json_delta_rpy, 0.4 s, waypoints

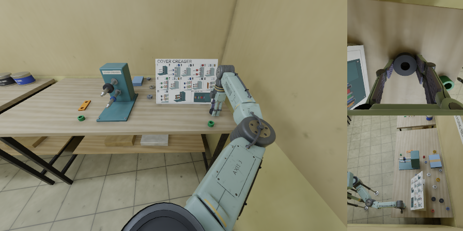R 765 -389 20, 0 0 -100, -99 11 0, 52. Base. Head -12 40. Camera 239 -17 475, 75 -15 -64, -20 -98 0

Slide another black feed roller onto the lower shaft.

{"arm": {"position": {"x": -2.2, "y": 19.3, "z": 54.4}, "rotation": {"roll": -1.5, "pitch": -0.9, "yaw": 1.2}, "grip": 0.35}, "base": {"forward": -0.1, "left": 0.1, "turn_left": 0.0}}
